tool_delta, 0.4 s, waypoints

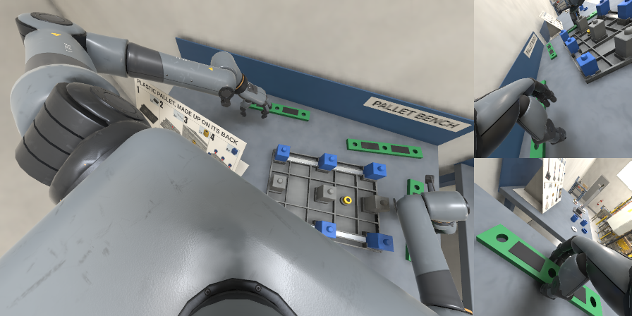R 638 671 41, 0 100 1, 93 0 -36, 45, tips 16 15 124, 26 76 125, 6 77 124, -13 40 67. L 66 584 421, 0 100 0, -100 0 -2, 57, tips 16 -10 124, 27 -83 125, 6 -84 125, -13 -40 66. Base. Head 36 68. Camera 687, 0 93 38, 100 0 0

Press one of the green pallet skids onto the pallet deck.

R499499502500499499482t503531492i499485496m500485496r500500495 L500500500500500500500t500500500i500500500m500500500r500500499 B499500500
